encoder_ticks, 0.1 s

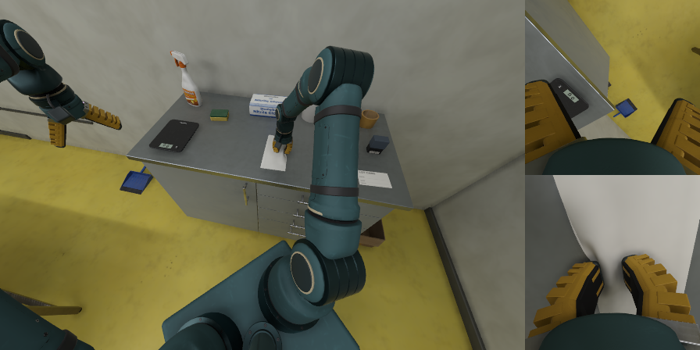R joints 17 36 -14 96 -15 40 26, 520 -432 14, 0 0 -100, 69 73 0, 22. L joints -14 34 -1 68 -19 83 16, 614 142 297, 0 0 -100, 0 100 0, 87. Torso joints 118. Camera 72 -39 606, 50 -32 -80, -54 -84 0
2246,2458,1890,3139,1878,2506,2343,22,1889,2430,2034,2827,1832,2993,2231,87,118

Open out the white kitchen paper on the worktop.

2244,2462,1890,3136,1878,2505,2346,12,1889,2431,2034,2826,1832,2993,2231,87,118
